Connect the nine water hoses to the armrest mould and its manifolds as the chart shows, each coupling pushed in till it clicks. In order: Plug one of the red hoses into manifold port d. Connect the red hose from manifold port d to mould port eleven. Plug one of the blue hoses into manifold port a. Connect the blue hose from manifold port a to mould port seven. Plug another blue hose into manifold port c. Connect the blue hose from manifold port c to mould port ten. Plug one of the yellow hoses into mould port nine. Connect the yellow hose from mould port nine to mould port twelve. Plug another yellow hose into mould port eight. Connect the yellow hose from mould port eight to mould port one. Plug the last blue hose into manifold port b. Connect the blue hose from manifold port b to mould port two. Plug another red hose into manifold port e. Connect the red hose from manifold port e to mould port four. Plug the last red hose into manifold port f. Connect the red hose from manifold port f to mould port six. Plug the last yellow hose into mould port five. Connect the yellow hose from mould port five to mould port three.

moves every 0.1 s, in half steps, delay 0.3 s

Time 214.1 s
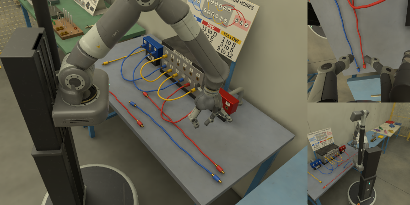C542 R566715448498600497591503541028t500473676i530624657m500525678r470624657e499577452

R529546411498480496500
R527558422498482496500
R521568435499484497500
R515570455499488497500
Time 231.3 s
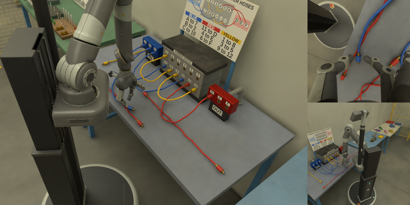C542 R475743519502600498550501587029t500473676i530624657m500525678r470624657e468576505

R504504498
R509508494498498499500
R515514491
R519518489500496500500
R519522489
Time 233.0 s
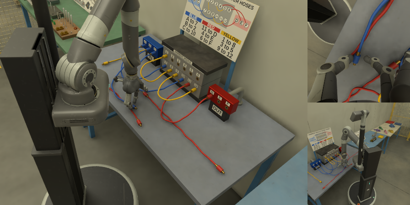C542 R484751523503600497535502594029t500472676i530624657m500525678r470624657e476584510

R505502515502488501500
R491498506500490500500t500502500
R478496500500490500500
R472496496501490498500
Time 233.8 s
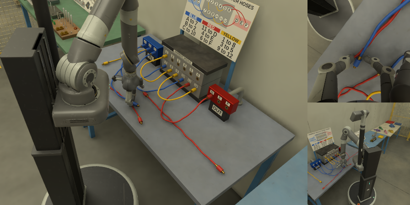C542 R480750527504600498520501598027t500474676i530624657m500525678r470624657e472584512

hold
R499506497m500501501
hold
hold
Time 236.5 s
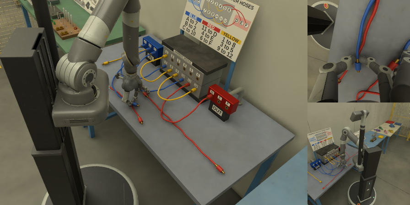C542 R482753527501600494555504583005t500482673i530616664m500510673r470618663e478587512

R500504500i500492505r500492505
Rt500523490i500492505
Ri500492505m500471484r500494504
hold
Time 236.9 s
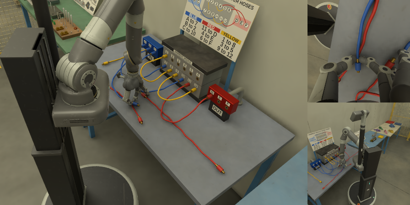C542 R482753528499600492555507583005t500482673i530612666m500510673r470608670e481588511

hold
Rt500524489i500492505m500470483r500499500
R498500496497500501500
R496482495504500498500
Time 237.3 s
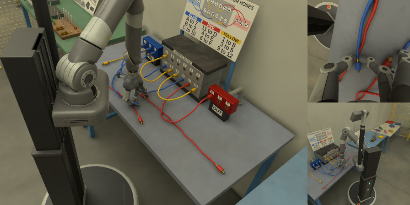C542 R482753528499600492555507583004t500482674i530611667m500510674r470603673e481588511

R496458495509498494500i500492505m500469483r500497501
R502432501508490495500i500492505r500496502
R508420505501480498500
R517430511500470500500t500524488i500495502r500496502
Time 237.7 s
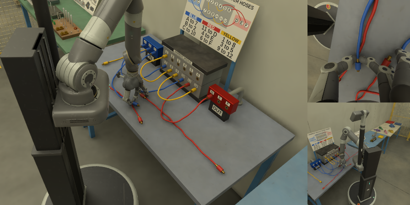C542 R482750528501600495555504583004t500483674i530605671m500510674r470602673e476583508

R517444514500464500500
R518454516501462498500
R518460516501462498500i500498501r500498500
R521462519502462501500
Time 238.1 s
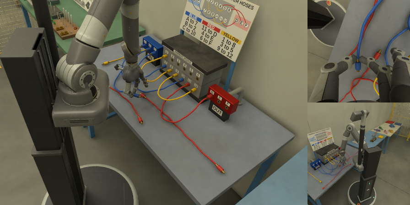C542 R484735529503600498540500592004t500483674i530597676m500510674r470597675e476573494

R524464522502464501500
R526464529503464499500
R528466537503462499500
R537468550504462501500
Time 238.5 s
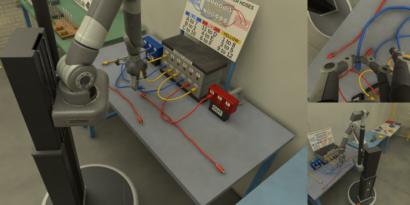C542 R488725533504600501512499599004t500483674i530595676m500510674r470594676e478570485

R548472565506464502500
R555478577506464502500
R558482583508464503500
R560486587507464504500
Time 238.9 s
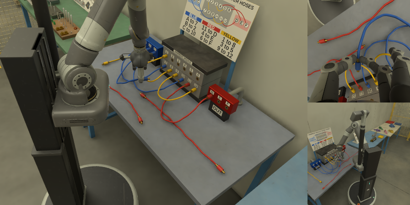C542 R496718543504600505483496599004t500483674i530595676m500510674r470595676e484571481

R564490582507464504500
R560494573508466503500
R557498563508470503500
R554512552506480502500
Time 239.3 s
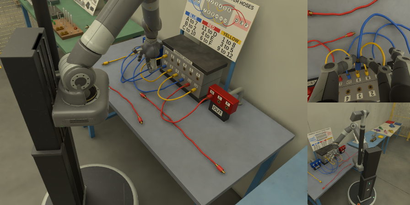C542 R508714562499600509457491590004t500483674i530595676m500510674r470595676e497581483

R548522541503490499500
R531520525
R517512514
hold
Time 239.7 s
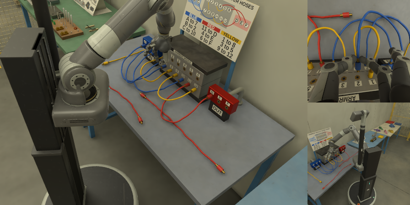C542 R521716574494599512441487580004t500483674i530595676m500510674r470595676e506593487

R503500499
hold
hold
R500500500
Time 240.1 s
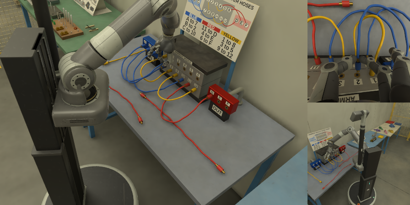C542 R525718577495599513440487579004t500483674i530595676m500510674r470595676e507595489

hold
hold
R499500502
hold
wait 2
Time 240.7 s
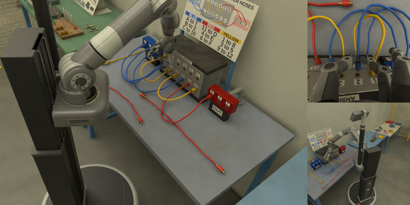C542 R524718577495599513440487579004t500483674i530595676m500510674r470595676e507595489

R502498501499502502500
R504500505499504502500
R507500507499504502500
R507500507498506503500
R507498507498506503500
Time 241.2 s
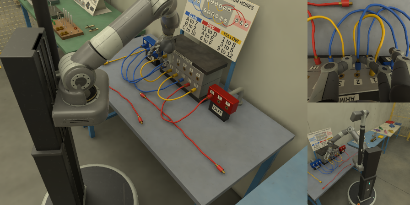C542 R525718578495599513441487580004t500483674i530595676m500510674r470595676e507596489

R507498507499506502500
R509498508
R508500505
R508500505501498498500
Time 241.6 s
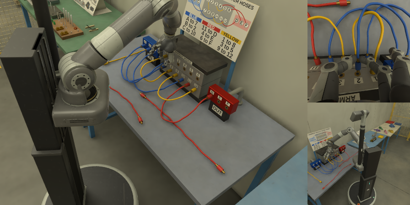C542 R526718580493599511445487582004t500483674i530595676m500510674r470595676e507598491

R507498507502496497500
R506498506503492495500
R507498507507490493500
R509498508507492493500
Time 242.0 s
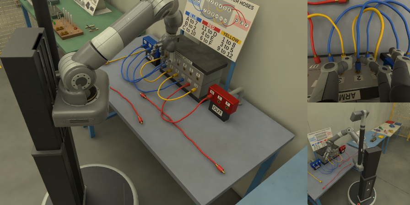C542 R528718581494599512445487582004t500483674i530595676m500510674r470595676e508599492

R512496510504494493500
R512498510503494495500
R514496511
R517496514
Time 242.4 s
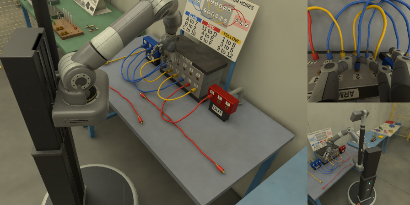C542 R529718582497599515440486579004t500483674i530595676m500510674r470595676e507598491

R520496518
R521496519
R520498518
R523496520
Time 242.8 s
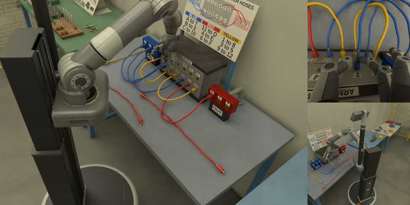C542 R530718582498599515439487578004t500483674i530595676m500510674r470595676e508599492

R502502504500500500500
hold
R502502504
hold
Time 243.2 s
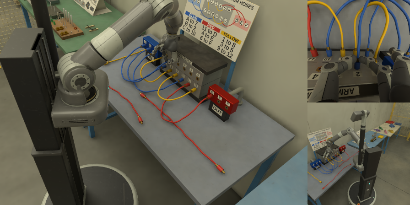C542 R531718583497599515439487578004t500482674i530595676m500510674r470595675e508599492

hold
hold
R502500501
R498500499
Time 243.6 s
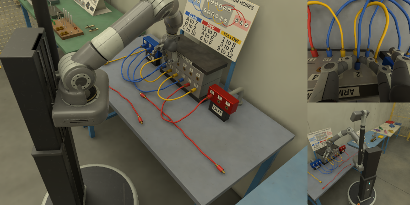C542 R531718583497599515439487578004t500483674i530595676m500510674r470595675e508599492

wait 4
R497500498t500522490i500503499m500472485r500502499
R497498498t500510496i500514492m500488495r500514493
R495496497t500496500i500522487m500507502r500519490
R495494497t500491501i500519488m500515504r500524484
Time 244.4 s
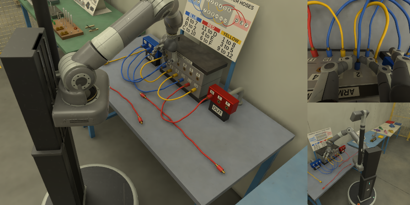C542 R531718582498599515439487578004t500483674i530596676m500510674r470595675e508598491

R492486495t500490501i500515489m500516504r500517487
R490474489i500510492m500511502r500511491
R486454470500508500500t500497501i500507494m500503501
R489440447498514499500
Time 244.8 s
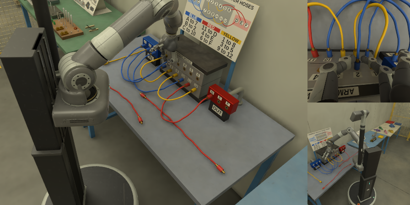C542 R530717582497599515439487578023t500476675i530618663m500522678r470620661e507597491

R507452423497518501500m500499500
R527476408497522501500
R538492401497524501500
R538494398497524501500
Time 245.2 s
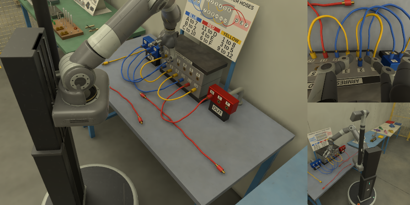C542 R528706571499599515446487583029t500473676i530624658m500525679r470625657e502586482

R538496398497526501500
R539498399494528501500
R538500401494530501500
R538500401497530501500
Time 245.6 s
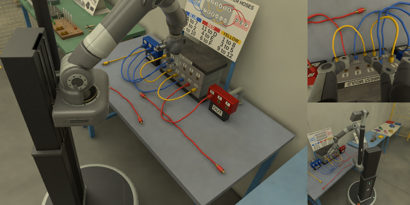C542 R537705549502599513463489592029t500473676i530624658m500525678r470625657e499578469

R538500401497530501500
R539502399494530501500
R538504401494532501500
R540502402497534501500
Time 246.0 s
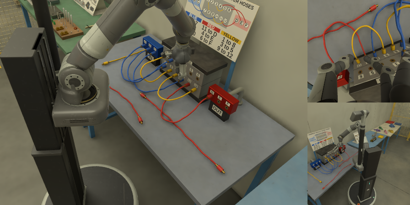C542 R545705527505599510485490598029t500473676i530624658m500525678r470625657e495574460

R538504401497534501500
R538506401496532502500e500500467
R538506401494532501500e502502468
R539506399494532501500
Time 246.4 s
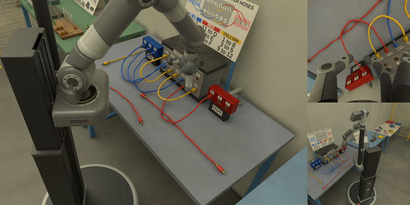C542 R554706505506600507510493599029t500473676i530624658m500525678r470625657e493572452

R538508401497532501500
R540510402497532501500
R540512402496532502500
R538514401496532502500
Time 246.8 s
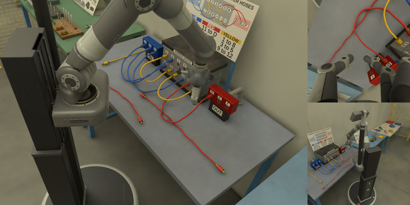C542 R562707483506600503534495594029t500473676i530624658m500525678r470625657e494572445

R537516403497530501500
R537522403499530502500
R538528405499528502500
R537538407497526501500
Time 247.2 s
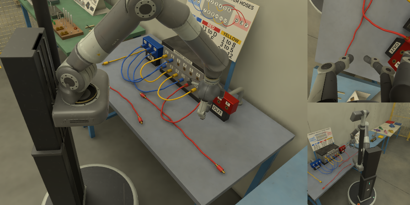C542 R571710461504600500556498583029t500473676i530624658m500525678r470625657e497576439

R534550415497524501500
R531562423497524501500
R528576432499522502500
R522582445499518502500
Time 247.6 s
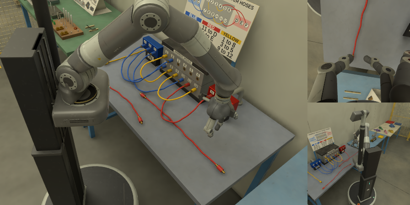C542 R579719441502600498572500570029t500473676i530624658m500525678r470625657e504584432

R514578464498514499500
R508566481498508499500
R502546494
R501528498499500497500
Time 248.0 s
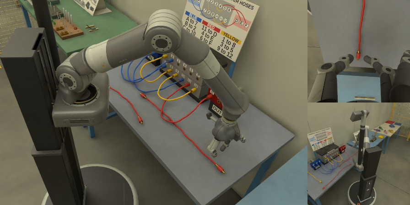C542 R584736428500600497581502558029t500473676i530624658m500525678r470625657e514597428

R500514500
hold
hold
R499498502
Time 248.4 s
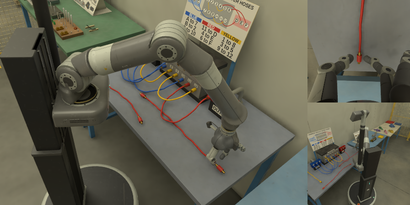C542 R584743427501600497582501557029t500473676i530624658m500525678r470625657e517601427

hold
hold
R503508499
R504520501
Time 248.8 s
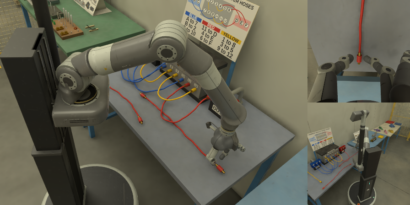C542 R584743427501600497582501557029t500473676i530624658m500525678r470625657e517601427

R504530501
R503534499
R503530499
R500524500
